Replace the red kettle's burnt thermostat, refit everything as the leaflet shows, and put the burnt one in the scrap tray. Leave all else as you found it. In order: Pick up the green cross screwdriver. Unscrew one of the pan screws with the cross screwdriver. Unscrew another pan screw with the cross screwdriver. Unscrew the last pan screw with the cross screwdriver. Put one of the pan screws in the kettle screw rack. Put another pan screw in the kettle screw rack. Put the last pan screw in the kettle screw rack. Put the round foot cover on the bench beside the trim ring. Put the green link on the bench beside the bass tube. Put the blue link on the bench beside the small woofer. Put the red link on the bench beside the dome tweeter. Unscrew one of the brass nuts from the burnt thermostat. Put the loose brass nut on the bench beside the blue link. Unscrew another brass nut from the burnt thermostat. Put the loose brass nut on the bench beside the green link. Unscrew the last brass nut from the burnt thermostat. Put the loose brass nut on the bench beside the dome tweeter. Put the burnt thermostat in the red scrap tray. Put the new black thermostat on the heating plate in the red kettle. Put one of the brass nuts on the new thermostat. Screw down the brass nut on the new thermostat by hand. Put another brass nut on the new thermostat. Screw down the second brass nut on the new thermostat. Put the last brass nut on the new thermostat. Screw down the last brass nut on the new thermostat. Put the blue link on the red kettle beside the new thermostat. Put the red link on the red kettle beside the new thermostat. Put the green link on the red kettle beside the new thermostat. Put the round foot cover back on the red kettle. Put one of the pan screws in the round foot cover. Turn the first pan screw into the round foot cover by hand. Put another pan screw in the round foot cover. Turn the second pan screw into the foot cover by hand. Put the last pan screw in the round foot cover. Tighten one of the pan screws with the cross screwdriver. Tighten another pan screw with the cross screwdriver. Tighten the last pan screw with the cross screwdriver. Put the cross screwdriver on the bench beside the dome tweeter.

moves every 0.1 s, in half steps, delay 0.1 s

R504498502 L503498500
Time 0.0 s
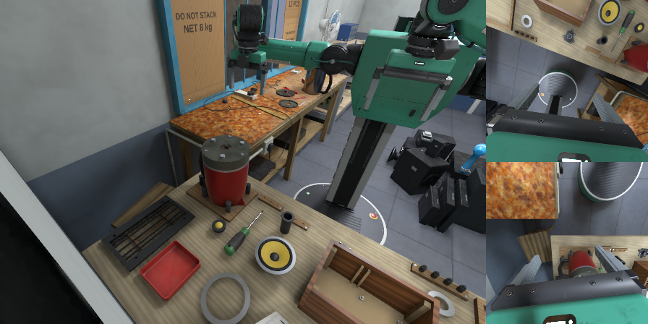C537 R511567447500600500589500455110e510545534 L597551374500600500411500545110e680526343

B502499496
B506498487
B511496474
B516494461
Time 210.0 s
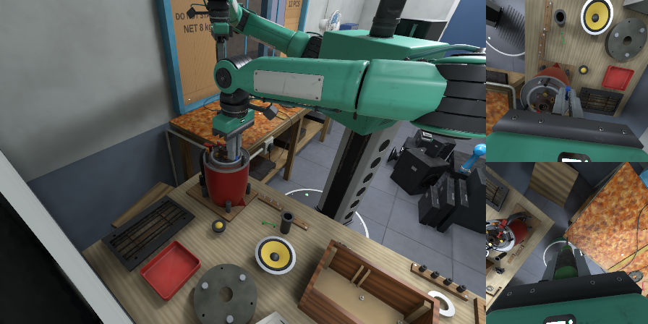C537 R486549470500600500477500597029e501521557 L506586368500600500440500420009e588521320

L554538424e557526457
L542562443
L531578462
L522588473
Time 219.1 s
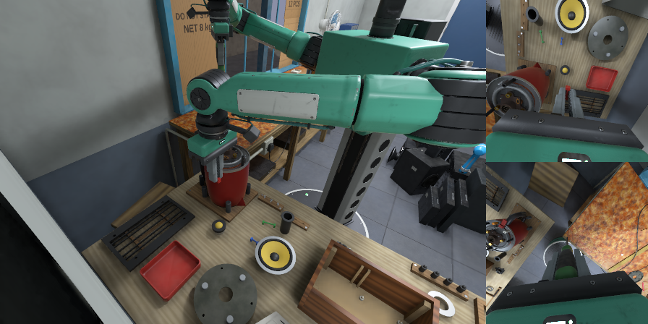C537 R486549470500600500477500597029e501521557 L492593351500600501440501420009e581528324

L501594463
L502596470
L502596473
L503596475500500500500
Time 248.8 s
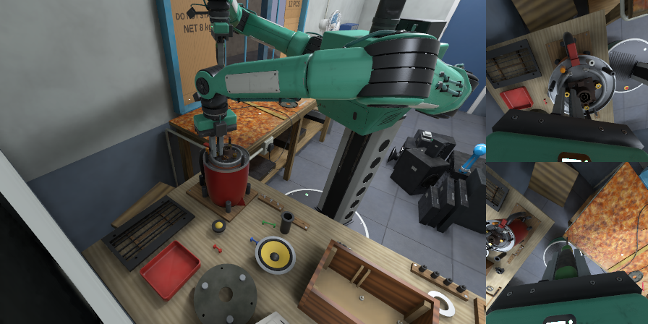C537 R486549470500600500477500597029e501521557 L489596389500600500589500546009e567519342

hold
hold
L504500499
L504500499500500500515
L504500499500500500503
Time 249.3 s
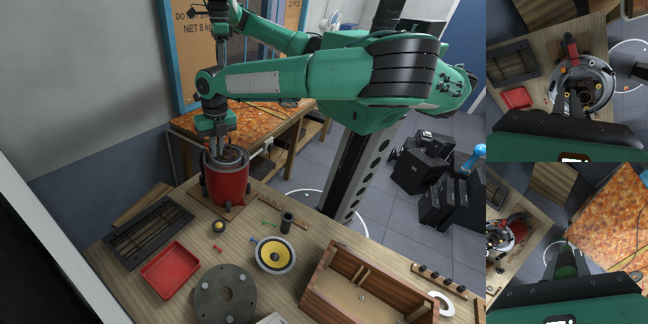C537 R486549470500600500477500597029e501521557 L489596389500600500589500546015e567519342

L503494498
L503484500
L501478502500526500500
L500478500500568500500
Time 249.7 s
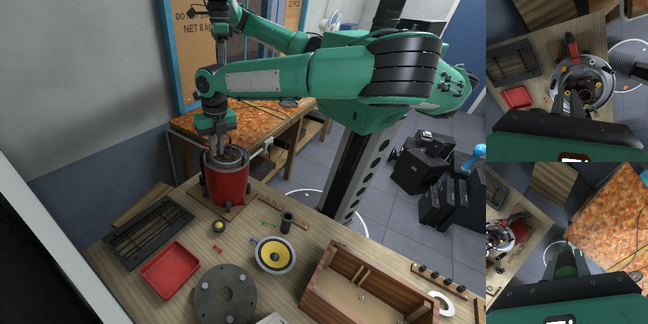C537 R486549470500600500477500597029e501521557 L489593389500600500592500539012e567518342

L502486499500596500503
L503494498500604500500
L503498498500606500500
L503498498501606502500e498514497
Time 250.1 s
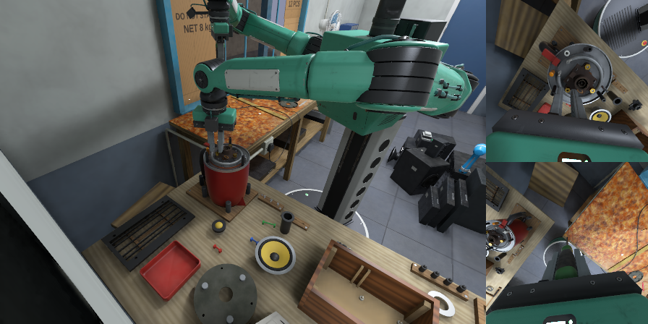C537 R486549470500600500477500597029e501521557 L489592388501600500594499465015e567522340

L504498499501606502500
L503498500500606500500
L503498500500606500500
L502498499500606500500
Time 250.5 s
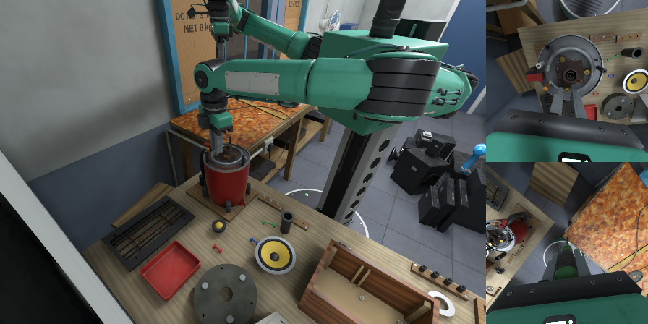C537 R486549470500600500477500597029e501521557 L489592388500600500539500408015e567525339

L503498500501606502500
L504500499501606502500
L504498499500606500500
L504500499500604500500e496512501
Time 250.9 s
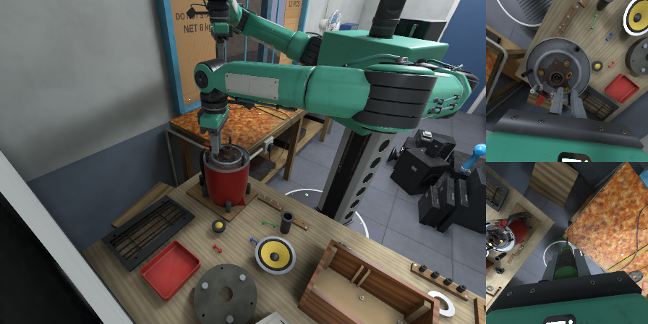C537 R486549470500600500477500597029e501521557 L489592388500600500461500408015e567528338

L502498499500606500500
L502498499501606502500
L503498500501604502500
L503498498500606500500
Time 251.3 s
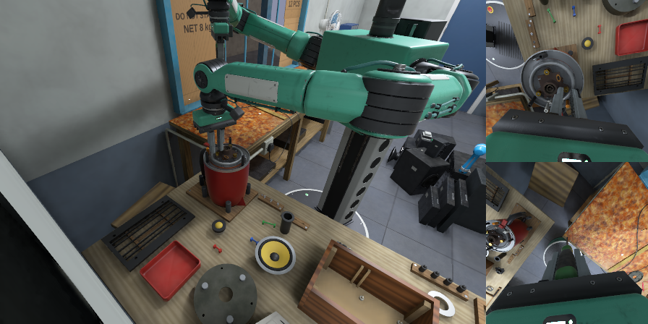C537 R486550470500600500477500597029e501521557 L489592389500600500407500464015e567531337

L503498498500606500500
L503498500500608500500
L503502500500606500500e497508502
L506510501500604500500
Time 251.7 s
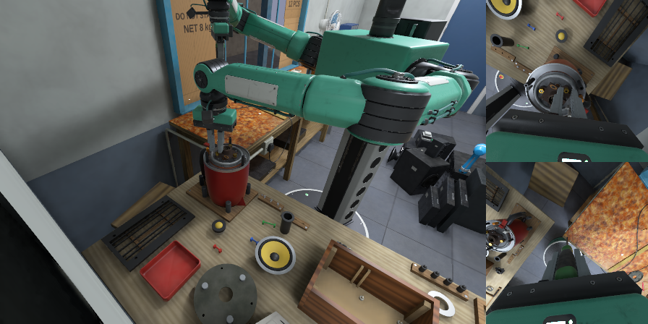C537 R486549470500600500477500597029e501521557 L489592388500600500410500543015e567533337

L504516499500606500500
L502516499500604500500
L502512499500604500500
L503506500500606500500
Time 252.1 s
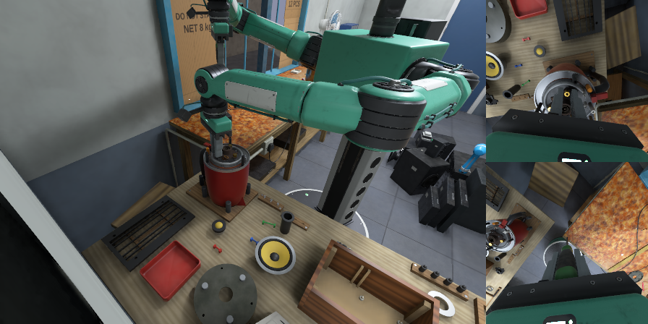C537 R486550470500600500477500597029e501521557 L489596388500600500468500595015e567536337

L503500500500582500500
L503498500500540500500
L504498499500510500485
hold
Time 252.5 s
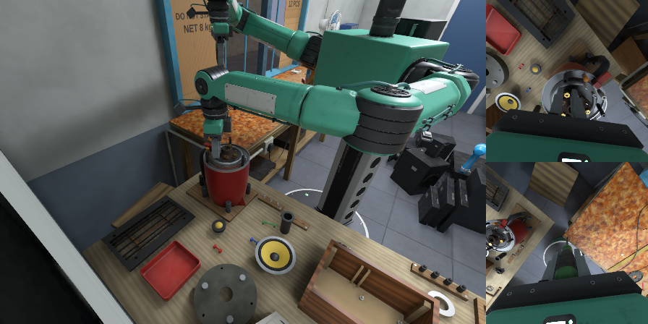C537 R486549470500600500477500597029e501521557 L489596389500600500505500600010e566537337

hold
hold
L503498498500476500500
L503498498500434500500
L502498499500406500500e498492504
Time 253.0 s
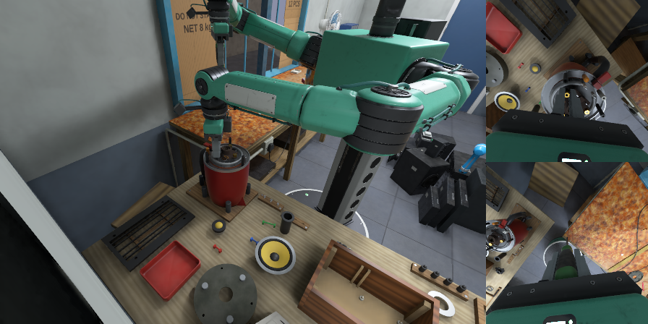C537 R486549470500600500477500597029e501521557 L489596389500600500491500600009e567537337

L502498499500398500500
L502498499498396501500
L502498499498398501500
L503498500500398503500
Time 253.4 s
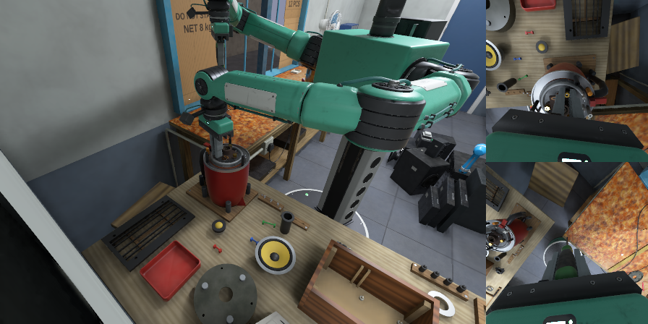C537 R486549470500600500477500597029e501521557 L489596388501600500424501565009e567535337

L503498500501396502500
L503498500500396500500e499488506
L504498502500398500500
L504498502500396500500
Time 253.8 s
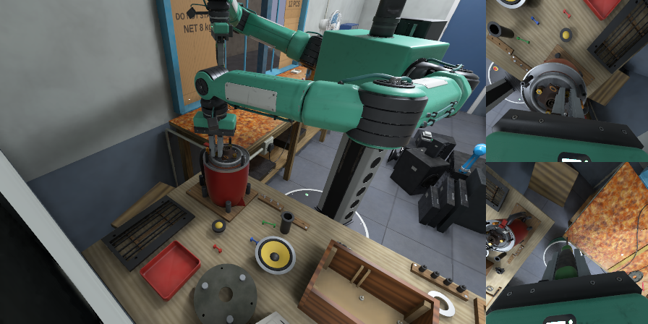C537 R486550470500600500477500597029e501522557 L489596388500600500400500492009e567533338

L503498500500396500500
L503498500500398500500
L502498499501398502500
L502498499500398503500
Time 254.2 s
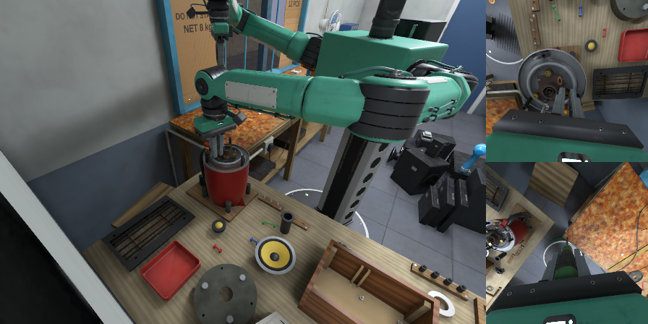C537 R486549470500600500477500597029e501521557 L489596389501600500435500424009e567532338

L502498499498396501500
L500498497500396500500
L500498497500396500500e498484507
L503500498500396500500
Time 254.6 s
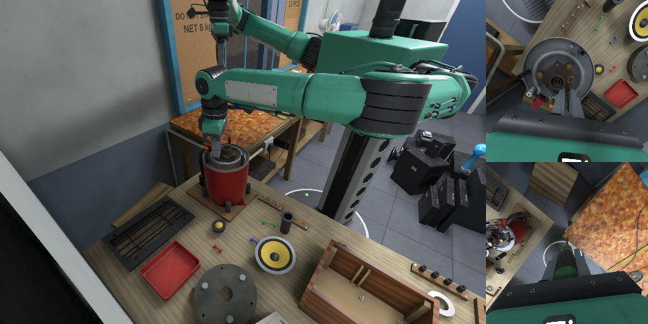C537 R486549470500600500477500597029e501521557 L489596389500600500507500400009e567529338

L503500498498396501500
L503500498498396501500
L503500498500396500500
L502498496500396500500
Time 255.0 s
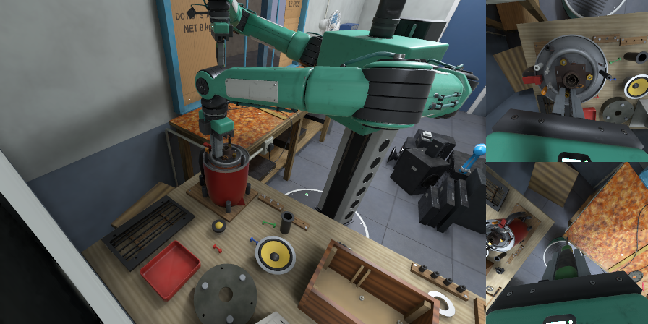C537 R486549470500600500477500597029e501521557 L489596389500600500576500435009e567526339

L502498496500398500500
L503498498500420500500
L504498499499462498500
hold
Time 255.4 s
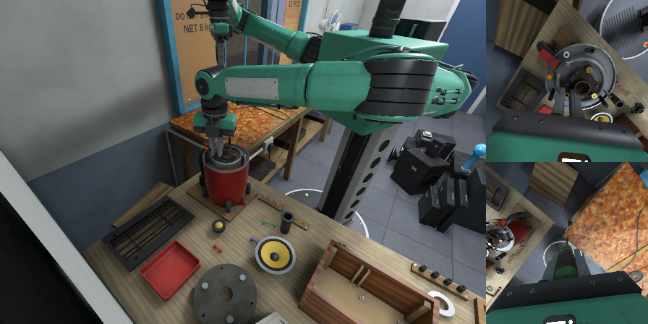C537 R486549470500600500477500597029e501521557 L489596388500600500600500494009e567524340

hold
hold
L503496498
L503492498
L503490498
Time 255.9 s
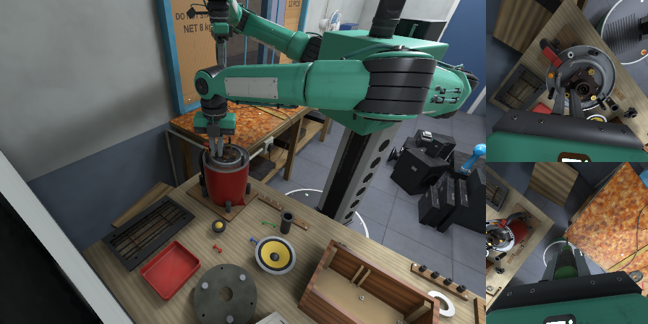C537 R486549470500600500477500597029e501521557 L489596389501600500600499495009e567524340

L503490498
L503492498
hold
hold
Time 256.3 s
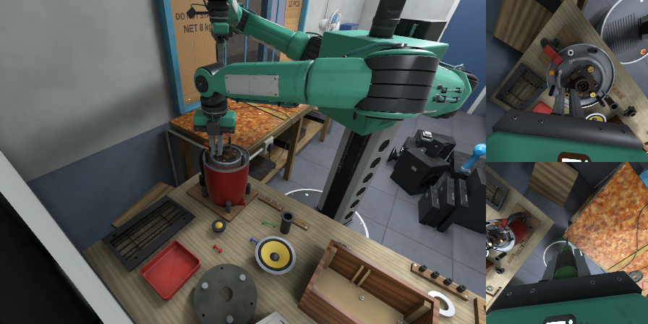C537 R486549470500600500477500597029e501521557 L489594388501600500600499495009e567523340

hold
L501482502
L504466499
L518458481
L533462455500504500500
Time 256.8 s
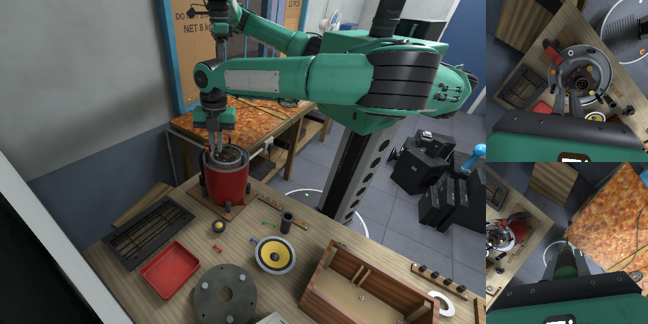C537 R485550470500600500477500597029e501521557 L489590388500600500600500495009e569520339

L545474431501522502500
L552492418501542502500
L555500415500552500500e559506443
L556504419499554498500
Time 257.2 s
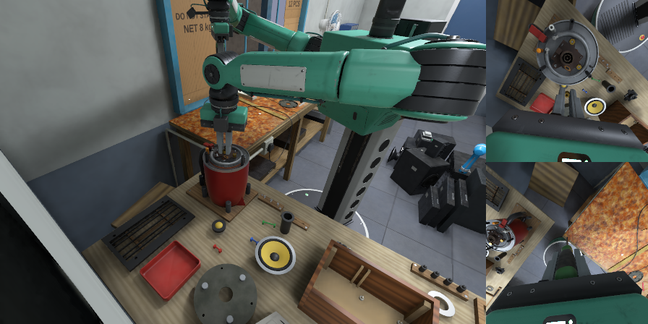C537 R486549470500600500477500597029e501521557 L499586372499600500596501474009e582520326

L550518424499554498500
L543540429500554500500
L533566451500554500500
L520586474500552500500
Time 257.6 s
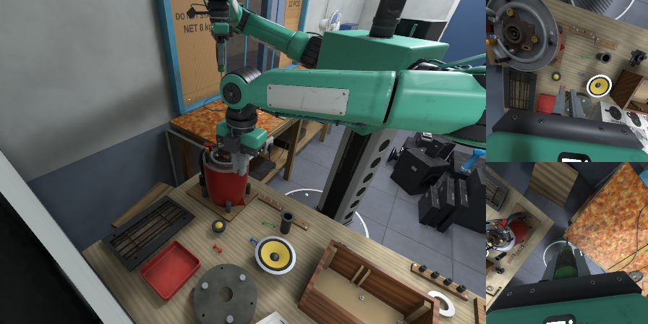C537 R486549470500600500477500597029e501521557 L508592357500600500578500437009e593526316

L510598490500552500500
L503602498498554501500e487548500
L500600500498554501500
L498596501500554500500
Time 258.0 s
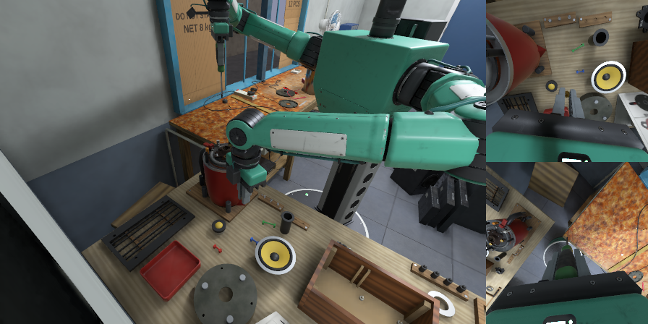C537 R486549470500600500477500597029e501521557 L510614354500600500546500411009e591537315

L501596502501552502500
L503594500501552502500
L504582499498554501500
L503566500498554501500
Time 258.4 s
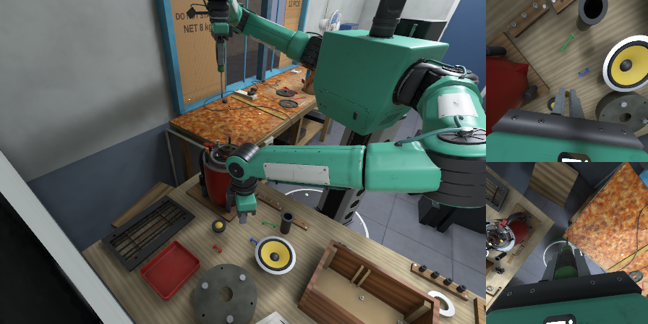C537 R486549470500600500477500597029e501521557 L510635354501600500507500400009e588548317

L501546502501554502500
L502532499500554500500
L502522499500554500500e491510507
L502516499500548500500
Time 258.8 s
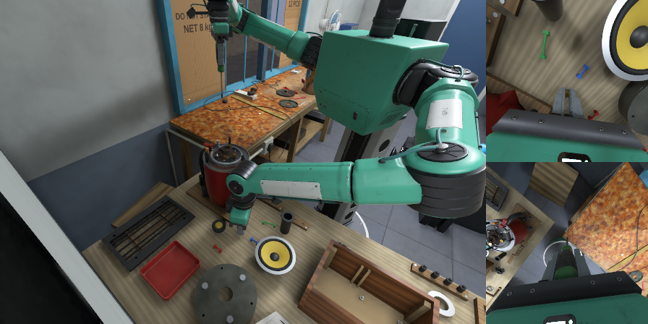C537 R486549470500600500477500597029e501521557 L510645355500600500466500406009e587553318

L502506499501530502500
hold
hold
hold
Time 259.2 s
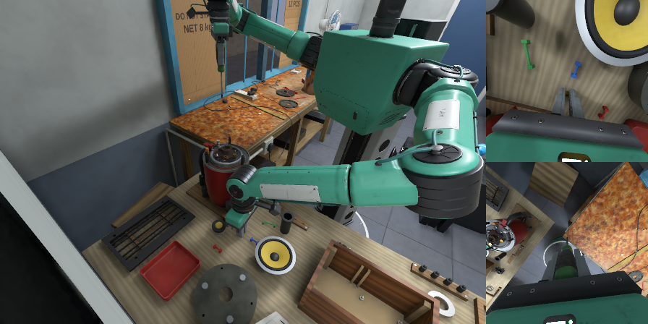C537 R486549470500600500477500597029e501521557 L510647354500600500450500414009e587553318

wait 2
L503498500500500500514
L503498500500500500508
hold
L500498500
